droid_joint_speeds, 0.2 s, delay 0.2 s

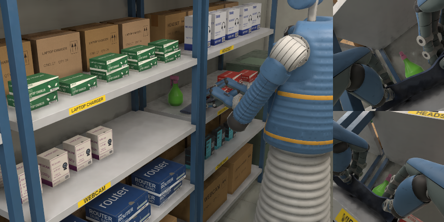R joints 83 56 33 100 -81 68 -17, 668 -332 1064, 73 39 -56, 49 27 83, 0, tips 28 63 197, 38 89 200, 7 87 200, -22 81 194. L joints 32 -5 98 77 -62 89 -87, 670 -159 1064, 81 14 -57, -56 -10 -82, 0, tips 27 -63 197, 38 -90 201, 6 -86 200, -22 -81 194. Torso joints 539. Camera -465 1968 1893, 52 -78 -34, -84 -55 -1

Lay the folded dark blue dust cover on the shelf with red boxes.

[-0.02, -0.02, 0.00, -0.01, 0.01, 0.02, 0.00, 1.00, 0.000, 0.000, 0.000, 0.000, 0.000, 0.000, 0.000, 0.000, 0.000, 0.000, 0.000, 0.000, 0.00, 0.02, -0.03, 0.01, -0.01, 0.00, 0.03, 1.00, 0.000, 0.000, 0.000, 0.000, 0.000, 0.000, 0.000, 0.000, 0.000, 0.000, 0.000, 0.000, 0.000]
